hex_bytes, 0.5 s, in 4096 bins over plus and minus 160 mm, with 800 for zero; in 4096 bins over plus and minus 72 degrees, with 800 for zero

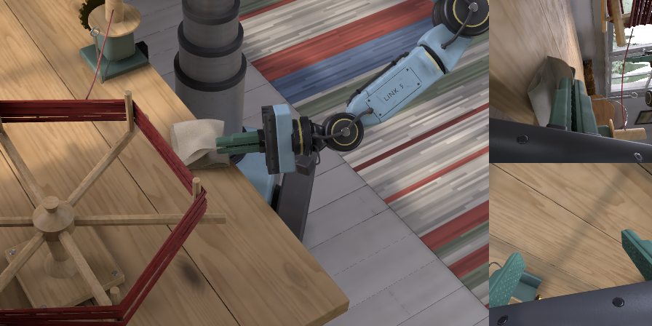R -465 836 1084, 0 100 0, -98 0 21, 110. L 4 1025 976, -99 9 -10, -12 -91 40, 2. Camera 1067, 3 74 67, 100 -4 0

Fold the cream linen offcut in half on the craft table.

8008008008008008000007EF7897D882D7BE6C7FFF
